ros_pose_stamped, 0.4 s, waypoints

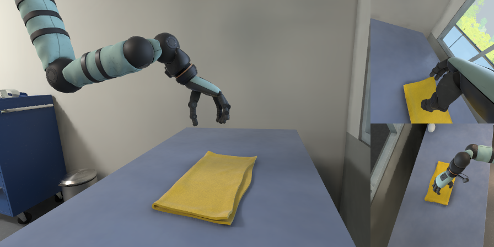R 472 154 877, 0 0 -100, 80 60 0, 62, tips 15 8 124, 24 85 125, 5 85 125, -14 85 122, -36 86 110. Base. Camera 642 -439 993, -37 91 -19, 93 37 -7
pose: {position: {x: 0.4718, y: 0.1540, z: 0.8773}, orientation: {x: 0.449, y: 0.893, z: 0.000, w: 0.002}}
gripper: {position: 0.0618}
thumb: {thumb_x: 0.0149, thumb_y: 0.0083, thumb_z: 0.1243}
index: {index_x: 0.0240, index_y: 0.0851, index_z: 0.1249}
middle: {middle_x: 0.0050, middle_y: 0.0851, middle_z: 0.1250}
ring: {ring_x: -0.0142, ring_y: 0.0854, ring_z: 0.1216}
little: {little_x: -0.0362, little_y: 0.0860, little_z: 0.1097}
base: {forward: 0.0000, left: 0.0000, turn_left: 0.000}

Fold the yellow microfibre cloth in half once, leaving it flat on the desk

finished: true
